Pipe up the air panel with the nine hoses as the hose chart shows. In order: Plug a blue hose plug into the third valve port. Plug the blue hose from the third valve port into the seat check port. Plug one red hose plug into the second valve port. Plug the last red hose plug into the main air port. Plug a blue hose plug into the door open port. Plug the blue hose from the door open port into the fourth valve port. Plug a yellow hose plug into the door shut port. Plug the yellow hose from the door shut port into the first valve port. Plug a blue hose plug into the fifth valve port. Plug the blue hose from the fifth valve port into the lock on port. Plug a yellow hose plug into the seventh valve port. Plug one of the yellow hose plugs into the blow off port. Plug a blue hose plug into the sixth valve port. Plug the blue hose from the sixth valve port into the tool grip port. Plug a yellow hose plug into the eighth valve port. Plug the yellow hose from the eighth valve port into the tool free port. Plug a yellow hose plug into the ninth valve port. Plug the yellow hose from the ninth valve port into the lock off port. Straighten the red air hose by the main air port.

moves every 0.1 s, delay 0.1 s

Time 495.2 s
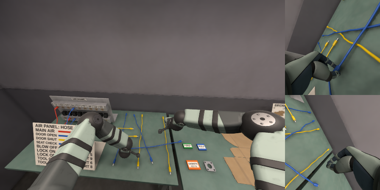C534 R545641352514599504492497600000t512536604i514544605m506538553r492536547e584555289 L473686338485599501502502400004t512473604i514451605m506463556r492465550e449578310

hold
hold
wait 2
Lt501495499
hold
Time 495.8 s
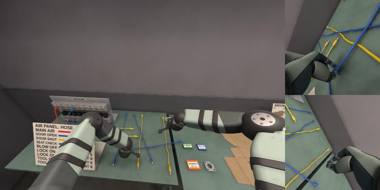C534 R545641352514599504492497600000t512536604i514544605m506538553r492536547e584555289 L473686338485599501502502400004t511473604i514451605m506463556r492465550e449578310

hold
hold
hold
L500500499
L500501499
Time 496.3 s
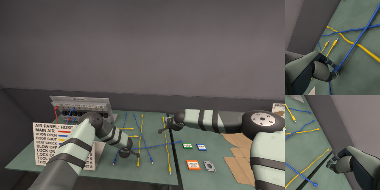C534 R545641352514599504492497600000t512536604i514544605m506538553r492536547e584555289 L473686338485599501502502400004t512473604i514451605m506463556r492465550e449578310

L500503499
L500503499
L500503499
L500503499
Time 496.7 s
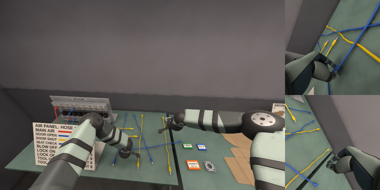C534 R545641352514599504492497600000t512536604i514544605m506538553r492536547e584555289 L473687338485599501502502400004t511473604i514451605m506463556r492465550e449579310

L500503498
L500502499
L500502499
L500502499t502495499
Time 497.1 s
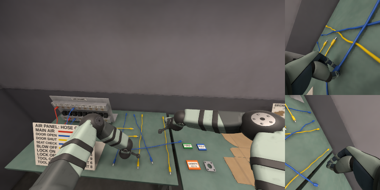C534 R545641352514599504492497600000t512536604i514544605m506538553r492536547e584555289 L473689338485599501502502400004t511473604i514451605m506463556r492465550e450580310

hold
L499501499
L499501499
hold
